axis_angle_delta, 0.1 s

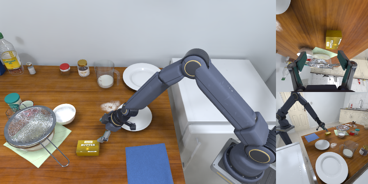R 623 219 119, 47 30 -83, -68 72 -13, 86. Camera 219 478 884, 43 -53 -73, -73 -68 6

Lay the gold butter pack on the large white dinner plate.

position: -0.1 3.7 -2.0; rotation: 0.91 0.40 0.11 6.9
